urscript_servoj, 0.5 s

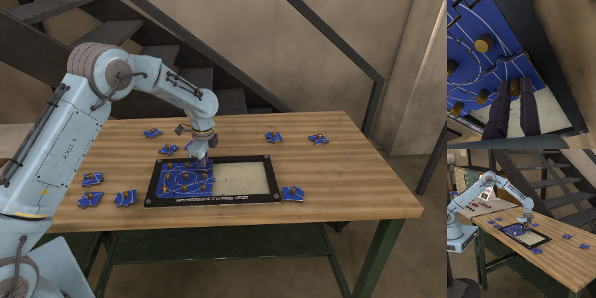R joints -15 45 -2 86 -13 58 55, 627 142 42, -1 1 -100, 86 52 0, 13. Torso joints 521. Base. Camera 178 -485 594, 54 63 -56, 75 -66 -3
servoj([-0.2695, 0.7806, -0.0428, 1.4926, -0.2216, 1.0207, 0.9622])
rq_move(209)
set_torso([0.521])
set_base([0.000, 0.000, 0.0000])

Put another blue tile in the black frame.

servoj([-0.2690, 0.7944, -0.0426, 1.5029, -0.2117, 0.9917, 0.9700])
rq_move(255)
set_base([0.000, 0.000, -0.0002])
